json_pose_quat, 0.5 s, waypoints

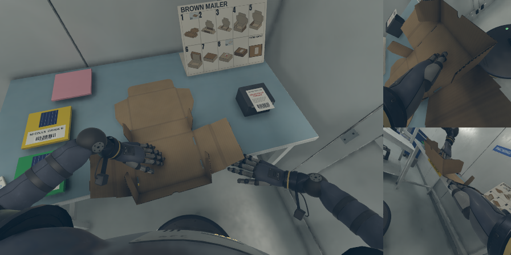R 351 -175 759, 13 44 -89, 24 86 46, 27, tips 56 104 74, 27 140 101, 5 152 104, -18 146 97, -40 123 85. L 326 243 815, -6 23 -97, -35 90 24, 30, tips 56 -104 74, 26 -143 97, 4 -153 102, -18 -145 98, -39 -123 85. Base. Head 7 58. Camera 115 6 1476, 52 6 -85, 12 -99 0
{"right": {"position": [0.351, -0.175, 0.759], "rotation": [0.033, 0.135, 0.963, 0.232], "gripper": 0.027, "thumb": [0.056, 0.104, 0.074], "index": [0.027, 0.140, 0.101], "middle": [0.005, 0.152, 0.104], "ring": [-0.018, 0.146, 0.097], "little": [-0.040, 0.123, 0.085]}, "left": {"position": [0.326, 0.243, 0.815], "rotation": [0.010, 0.183, -0.976, -0.121], "gripper": 0.030, "thumb": [0.056, -0.104, 0.074], "index": [0.026, -0.143, 0.097], "middle": [0.004, -0.153, 0.102], "ring": [-0.018, -0.145, 0.098], "little": [-0.039, -0.123, 0.085]}, "base": [0.000, 0.000, 0.000], "head": [0.119, 1.019]}

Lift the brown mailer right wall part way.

{"right": {"position": [0.375, -0.172, 0.815], "rotation": [-0.004, -0.019, 0.981, 0.191], "gripper": 0.029, "thumb": [0.056, 0.103, 0.074], "index": [0.026, 0.143, 0.097], "middle": [0.004, 0.155, 0.100], "ring": [-0.018, 0.145, 0.097]}, "left": {"position": [0.322, 0.251, 0.803], "rotation": [0.030, 0.182, -0.969, -0.163], "gripper": 0.015, "thumb": [0.056, -0.103, 0.075], "index": [0.027, -0.143, 0.098], "middle": [0.003, -0.129, 0.122], "ring": [-0.018, -0.144, 0.098], "little": [-0.040, -0.123, 0.084]}}
